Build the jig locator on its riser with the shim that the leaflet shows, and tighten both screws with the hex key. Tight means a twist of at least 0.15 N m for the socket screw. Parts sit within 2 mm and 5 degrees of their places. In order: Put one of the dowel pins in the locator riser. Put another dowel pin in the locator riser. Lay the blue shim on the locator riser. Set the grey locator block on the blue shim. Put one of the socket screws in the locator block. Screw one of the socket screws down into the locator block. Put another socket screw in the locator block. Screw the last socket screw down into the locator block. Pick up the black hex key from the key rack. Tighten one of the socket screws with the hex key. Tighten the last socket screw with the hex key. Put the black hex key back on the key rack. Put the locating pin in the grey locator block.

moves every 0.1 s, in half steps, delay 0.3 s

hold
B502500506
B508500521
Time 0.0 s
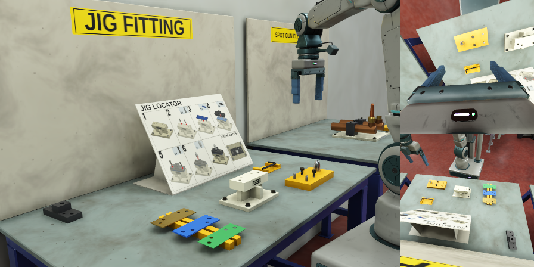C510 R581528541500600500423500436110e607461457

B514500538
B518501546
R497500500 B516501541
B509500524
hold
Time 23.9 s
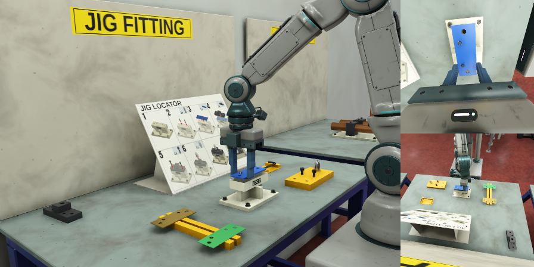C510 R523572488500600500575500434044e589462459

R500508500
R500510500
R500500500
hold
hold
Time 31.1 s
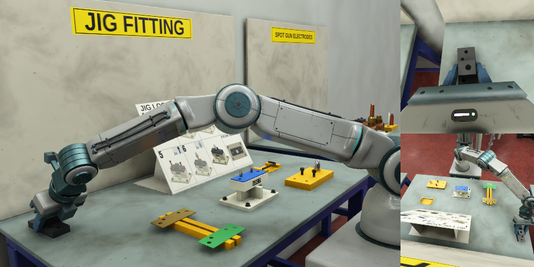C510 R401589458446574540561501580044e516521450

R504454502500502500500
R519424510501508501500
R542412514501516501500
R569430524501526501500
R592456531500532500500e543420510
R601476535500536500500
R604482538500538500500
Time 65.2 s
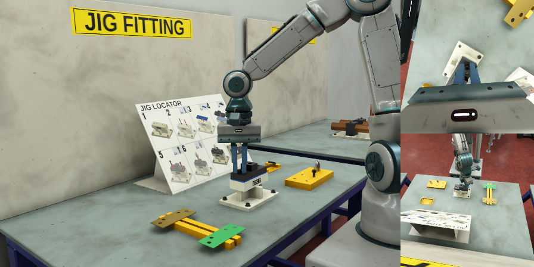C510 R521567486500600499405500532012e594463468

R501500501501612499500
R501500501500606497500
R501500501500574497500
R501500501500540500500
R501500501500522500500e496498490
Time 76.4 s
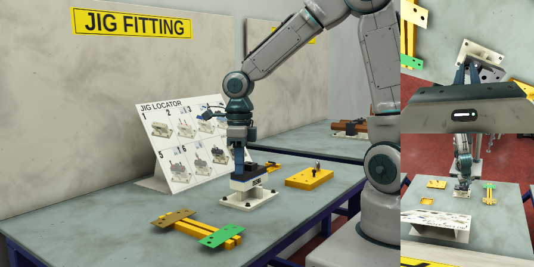C510 R521568486499600499525501597012e591461460

hold
R500490500500498500500
R503468503501496499500
R512452508501484499500
R527452519500460500500
R545466529500436500500
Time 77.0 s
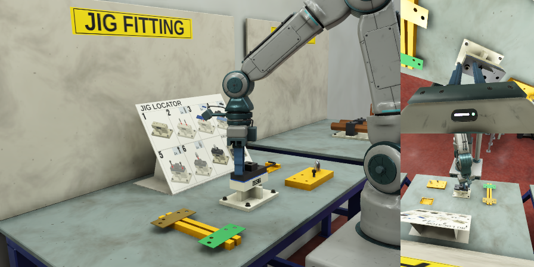C510 R521567486499600499524501597026e591461460

R559490539500418500500
R564508542500408500500
R566516543499404499500e505498479
R566516543500404500500
R574518549500390500500
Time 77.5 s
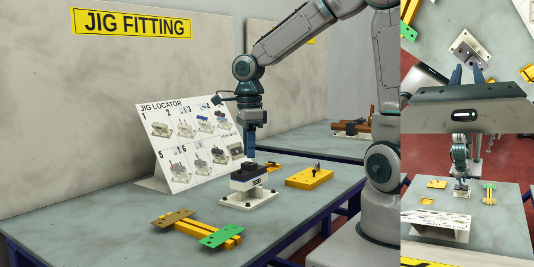C510 R532558493499600500472500596026e598460450

R581520551500386500500
R571516546500398500500
R566514543500404500500
R566516543500404500500e499500511
R568516543500402500500
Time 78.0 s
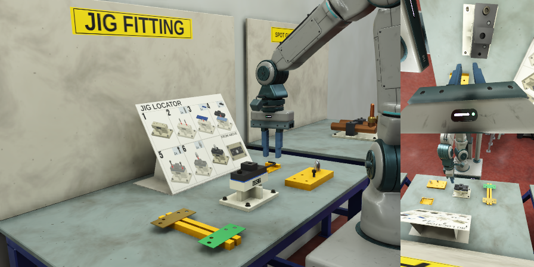C510 R550563505500600499408500538026e598459447

R567514542500402500500
R566516543500404500500
R566518543501404499500
R564520542501408499500
R557528537500414500500
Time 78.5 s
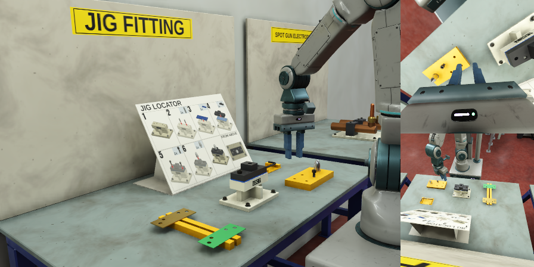C510 R568567516500600499412499452026e601460453

R545534529500432500500
R527538519501460501500
R511530506501482499500
R503516503501494499500
hold
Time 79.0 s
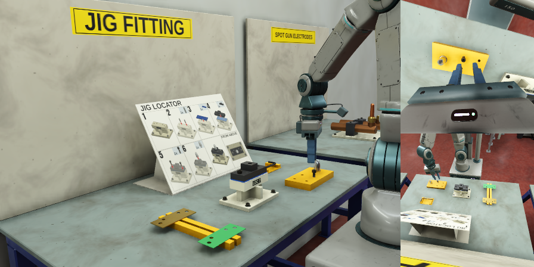C510 R583574526501600499468500405026e610461464

hold
R500506497
R500516497
R501518499
R500514500
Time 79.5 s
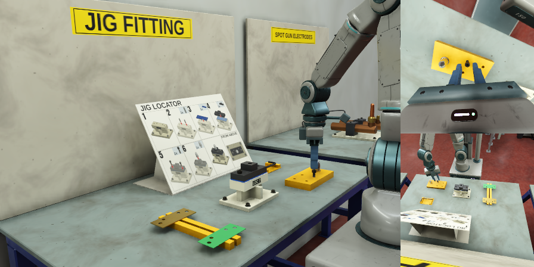C510 R583578527501600500472500404026e611462466

hold
hold
hold
R501502499500500500474
hold
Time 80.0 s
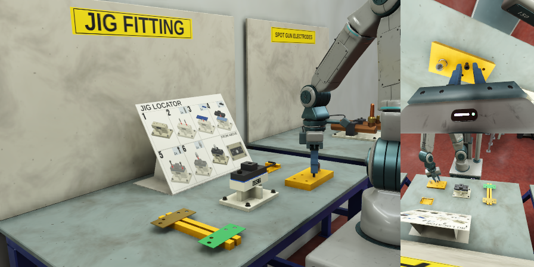C510 R583581527501600500472500404026e612462469

R500500500
hold
hold
hold
Re510502505
Re521504508
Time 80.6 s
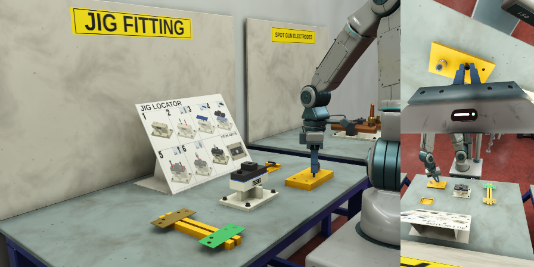C510 R583581526501600500472500404012e612462469

Re525506510
Re528506510
Re529508512
R500492500e525504504
R500476500e512498487
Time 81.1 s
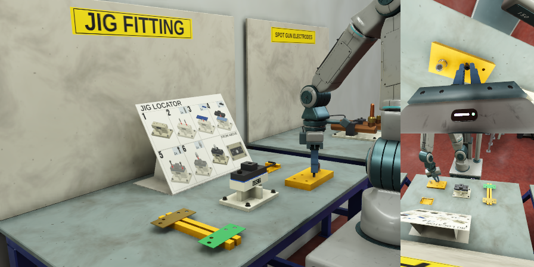C510 R583581526501600500472500404012e617463471

R500458500e491490465
R500444500e472484447
R492442497500486500500e461484444
R481450490500466500500e475490458
R467460484499444501500e512500481
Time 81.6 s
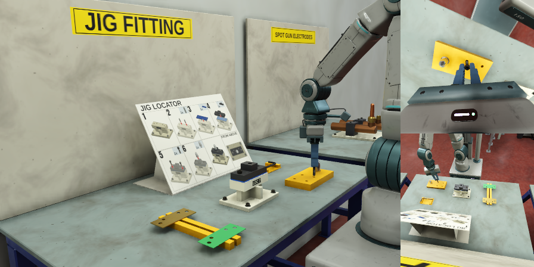C510 R583573526501600500472501404012e618462465

R456472478499422501500
R446480473500408500500
R441484470500400500500
R441486470499400501500
R442486471499400501500
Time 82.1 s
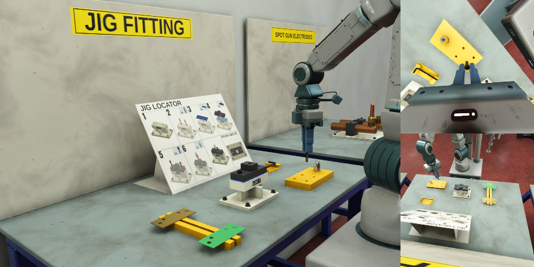C510 R575564522501600500520500402012e619461460

R444486470499400501500
R444486470499400501500
R442484471499400501500
R439484471500400500500
R441486470501400501500
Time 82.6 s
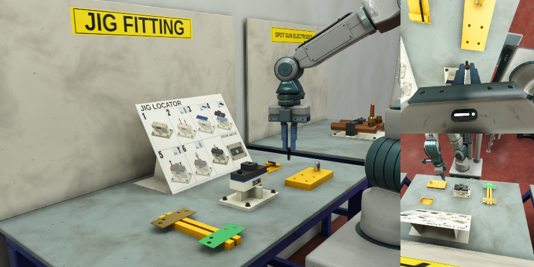C510 R558559514501600500595500467012e629467474

R442486471499400501500
R445488471499404501500e483540583
R449496473499412501500e477546585
R459506478500428500500e473540569
R474516486500454500500
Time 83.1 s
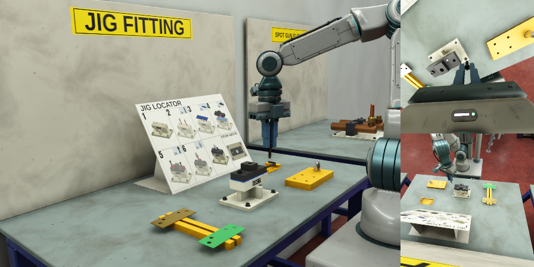C510 R542555506500600500583500556012e627475494

R488520492500478500500
R496512498
R500504500499498501500
R500500500
hold
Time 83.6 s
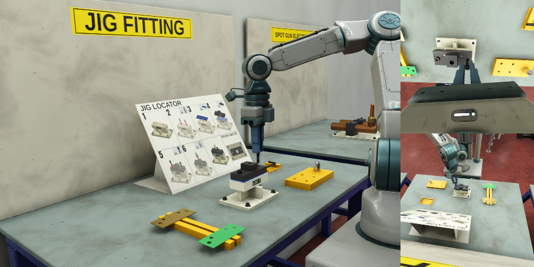C510 R536558502500600500555500583012e622481504

hold
R501504501
R501508501
R501512501
R500512500
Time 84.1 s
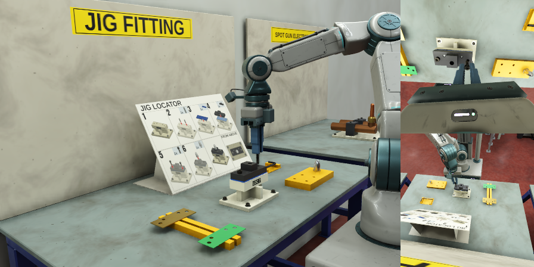C510 R536559503500600500555500584012e622482505

R500510500
R500510500
R500510500
R500510500
R500510500
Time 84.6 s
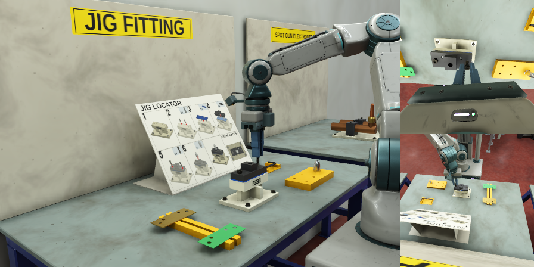C510 R536561503500600500555500584012e622482505

R500510500
R500510500
R500510500
R500510500
R500510500
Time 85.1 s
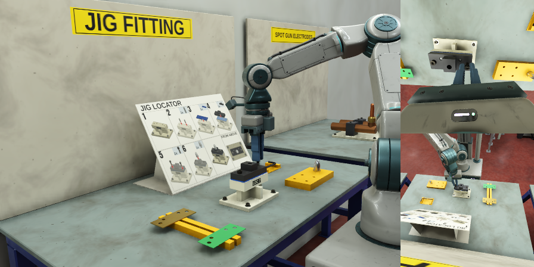C510 R536564503500600500555500583012e621483506

R500510500
R500508500
R500508500
R500500500
hold
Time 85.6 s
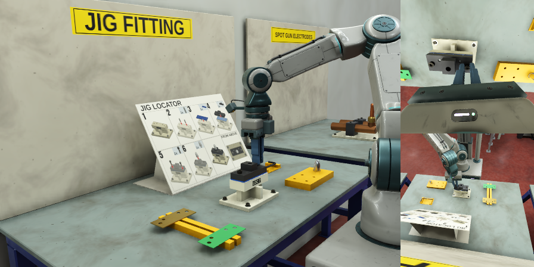C510 R536566503500600500555500584012e620483507

hold
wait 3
R500500500500526500500
R500500500500554500500
R500500500501582499500
R500500500501602499500
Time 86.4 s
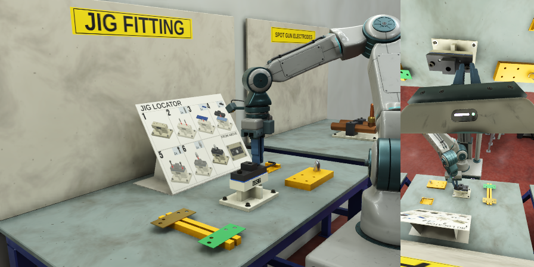C510 R536566503500600500555500583012e621483507

R500500500501610499500
R500500500501610499500
R500500500500612497500
R500500500500612497500e458462423
R500500500501612499500
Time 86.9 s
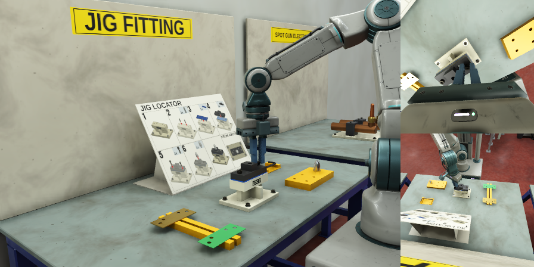C510 R536566503500600500599500511012e614470489

R500500500503610497500
R500500500501610499500
R500500500501612499500
R499500501500612500500e478492466
R499500501500612500500
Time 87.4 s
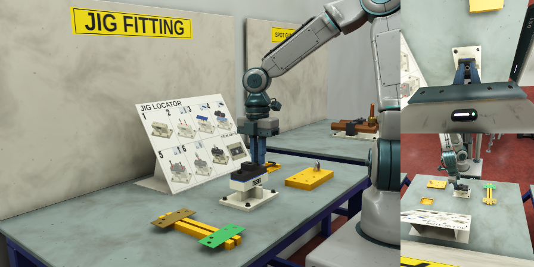C510 R536566503500600500568500426012e606463474

R499500501501612499500
R499500501500612500500
R499500501500610500500e489498485
R500500503501610499500
R500500503501612499500
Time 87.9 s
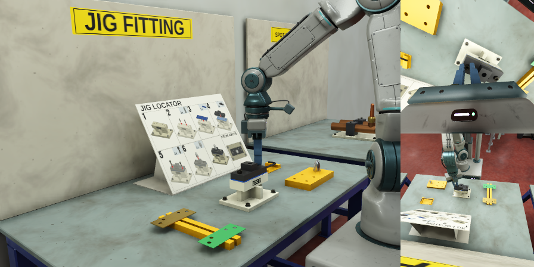C510 R536566502501600500460500408012e600461465

R500500503503612500500
R500500503503612500500
R500500503501612499500
R500500503500612500500
R500500503500612500500e504500507
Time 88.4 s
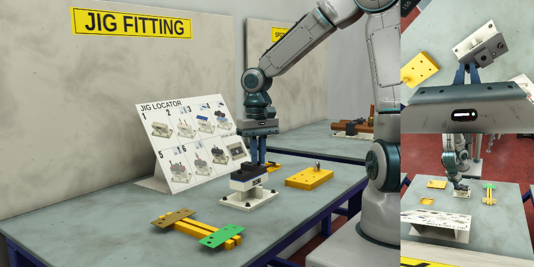C510 R536566502500600500403500477012e599461463

R500500503501612499500
R500500503501612499500
R500500503501612499500
R501500501500612500500
R501500501501612499500
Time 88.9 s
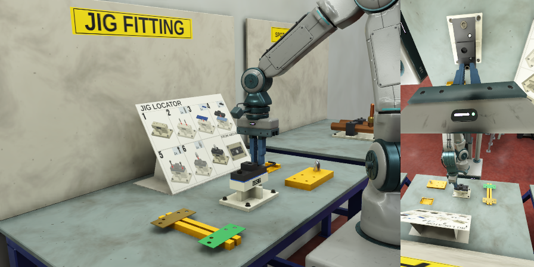C510 R536567502500600500440500580012e599461463

R501500501501604499500
R501500501501572499500
R501500501500538500500e495500491
R503502503500522500500e488500484
R504500502500516500500e487498477
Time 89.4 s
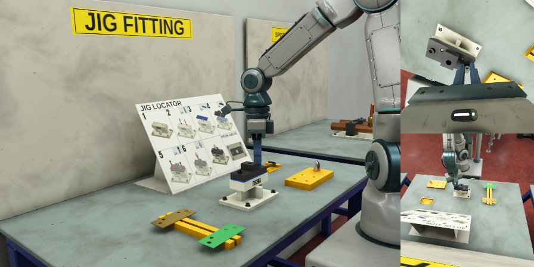C510 R536567503500600500533500594012e598461462

R504500502500510500500
hold
hold
hold
hold
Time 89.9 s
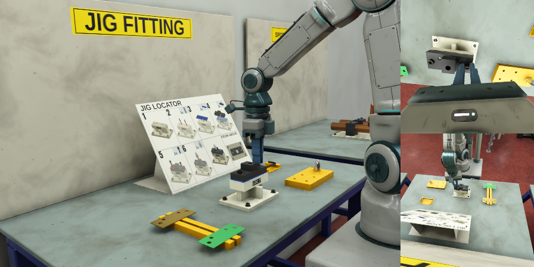C510 R536567503499600500549501587012e596461459

hold
hold
R500500500
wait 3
R504500502500474500510
R504500502500446500509e509500508
R504500502500418500500e516502518
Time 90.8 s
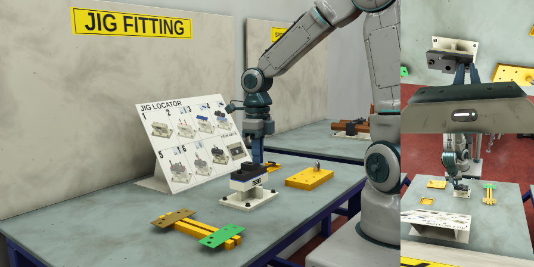C510 R536567503500600500549500587012e596461459

R501500501499398501500e520502525
R500500500499390501500
R500498500500388500500
R500500500500388500500
R500500500499388501500
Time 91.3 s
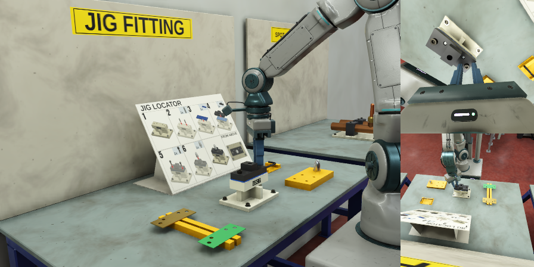C510 R536567503500600499474501597021e599461463

R500500500499388501500e512504519
R500500500500388500500
R500500500500388500500
R501500501499388501500e525510540
R500500500499388501500
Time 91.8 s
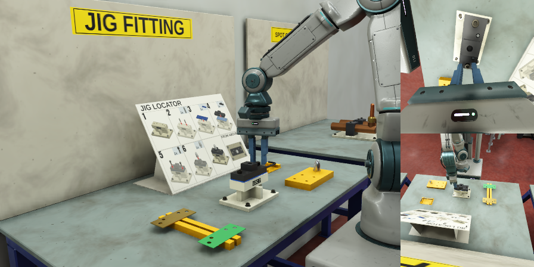C510 R536566503500600499407500536021e602462467

R500500497500388500500
R500500500500388500500e532524557
R500500500500388500500
R500500500500388500500
R500500500499390501500
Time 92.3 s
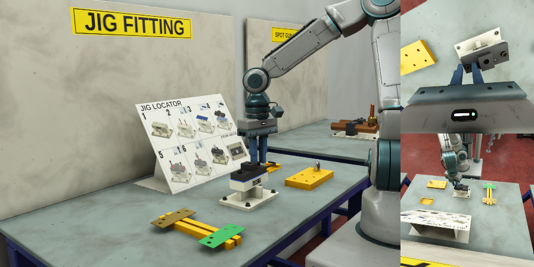C510 R536566503501600500429501430021e611467482

R500500500499390501500
R500502500500388500500
R500502500500388500500
R499500499500388500500
R499500499500388500500e512562567
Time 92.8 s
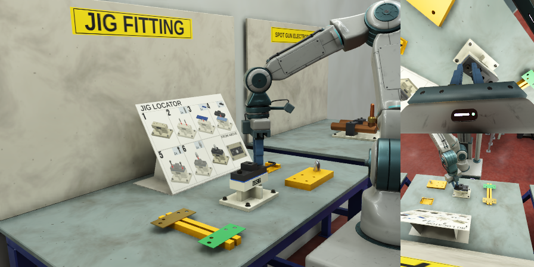C510 R536566503500600500525500403021e619478501

R500500500500388500500
R500500500499388501500
R500500500499390501500e503568554
R500500500500390500500
R499500501501388501500e492566545
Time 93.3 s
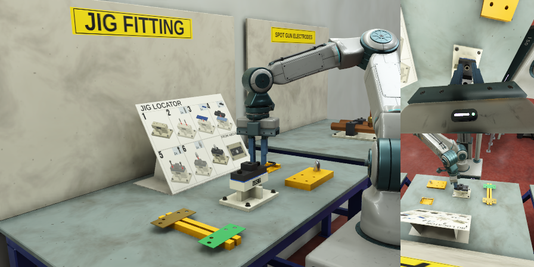C510 R536566503500600500596500473021e622495518

R499500499501388501500
R500502500500390500500e488564538
R500500500500396500500e492536521
R500500500500408500500e495518510
R500500497500444500500
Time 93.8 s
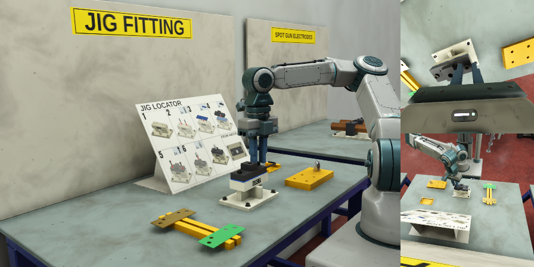C510 R536566503499600500572500569021e621512530

hold
R500500500500498500500
hold
R501500501500504500479
R500500500500526500500
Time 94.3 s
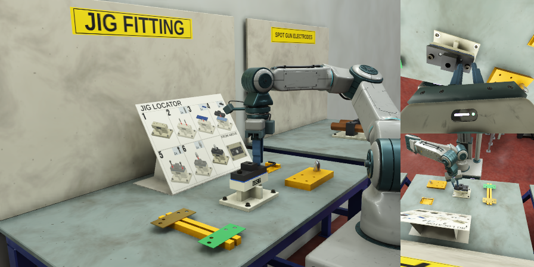C510 R536567503499600500536500593021e620515531

R500500500500552500500
R500500500500582500500
R501500501500602500500e509442465
R501500501501610499500
R501500501500612497500e503436455
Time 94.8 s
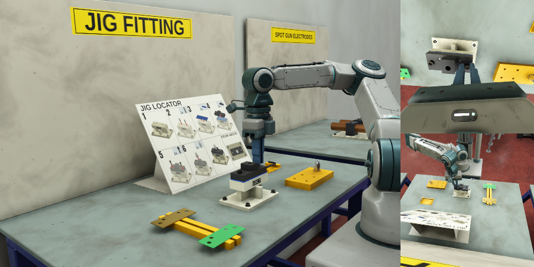C510 R536567503499600500567501574012e621508528

R501500501500614497500
R501500501501612499500
R503500503501612499500e495436443
R503500503500612497500
R503500503500612497500
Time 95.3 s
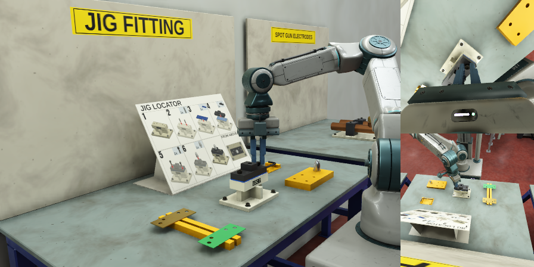C510 R536567503499600500600501491012e622495518

R503500503500614497500
R504500502500614497500e477444426
R504500502502612496500
R504500502502612496500
R504500502500612497500
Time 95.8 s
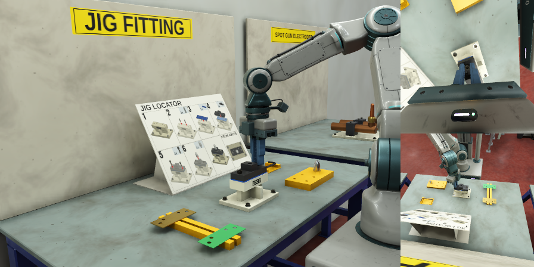C510 R536567503499600500532500405012e618475497

R504500502501612499500
R504500502500612497500
R504500502500612497500
R504500502500614497500
R504500502500614497500
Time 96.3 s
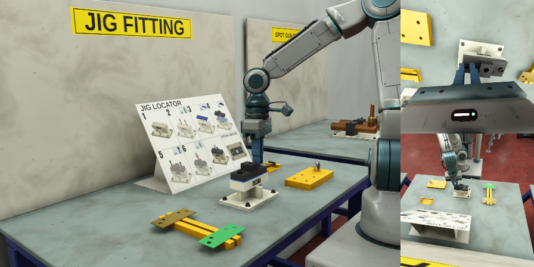C510 R536567503500600499435499424012e608465478

R504500502500612497500
R504500502500612497500
R504500502500612497500
R504500502500612497500
R504500502502612496500
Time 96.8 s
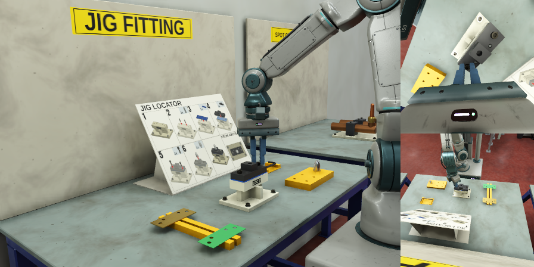C510 R536567503499600499402500519012e602462467

R503500503500612497500e488498484
R503500503500612497500
R501500501501612499500
R503500503501606499500
R503500503501572499500
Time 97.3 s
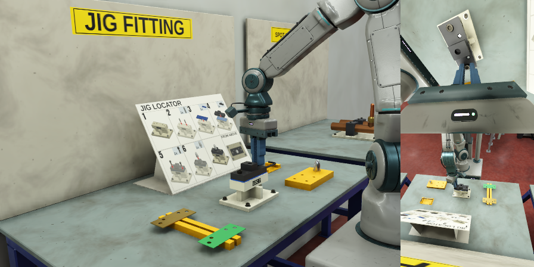C510 R536567503499600499457501590012e599461464

R503500503501538499500
R503500503500520500500
R503500503500516500500
R503500503501516499500
R503500503500516497500
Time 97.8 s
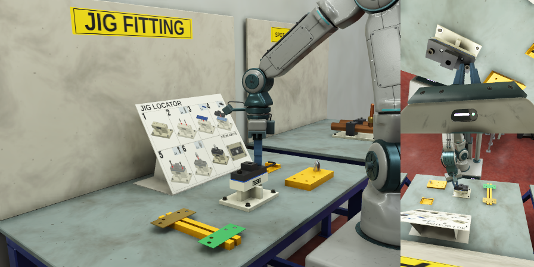C510 R536567503499600499524501597012e599461462

R503500503501516499500
R503500503500516500500
R503500503500516500500
R503502503500516497500e488498489
R503502503501516499500e481498479
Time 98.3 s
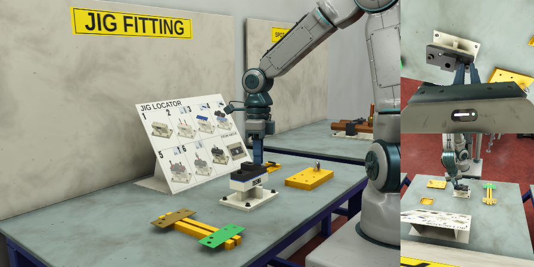C510 R536567502499600500539501592012e599461462

R503500503501510499500
hold
hold
R501500501500500500500
hold
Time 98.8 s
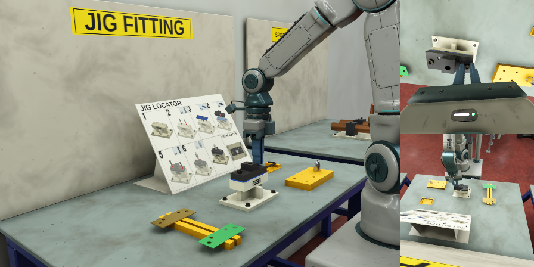C510 R536567502499600500549501587012e596461459

hold
hold
R500500500500500500500
hold
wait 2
R501500501501472499510
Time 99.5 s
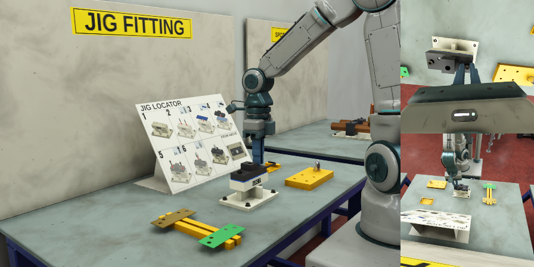C510 R536567502499600499550501587012e596461459

R503500503501442499509e508502512
R501500501500416500500e516502524
R501500501499400501500
R500500500499390501500
R499500499500388500500
R500500500500388500500
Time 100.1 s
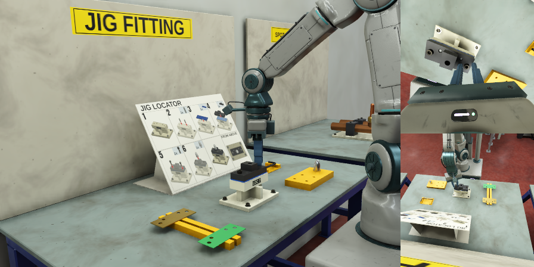C510 R536567503500600500515500599021e598461461

R500500500499388501500e509504513
R500500500499388501500
R500500500500388500500
R501500501500388500500e517504528
R500500500499388501500
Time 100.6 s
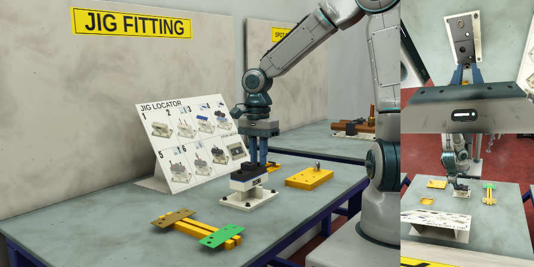C510 R536567503500600499416500555021e601462466

R500500500500388500500
R501500501500388500500
R500500500500388500500
R500500500499388501500e530524554
R500500500500390500500
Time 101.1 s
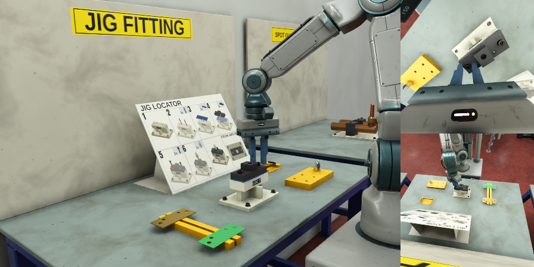C510 R536567503501600500411501455021e608465477

R499500499500390500500
R500500500500388500500
R500500500499388501500
R499500499500388500500
R500502500500388500500
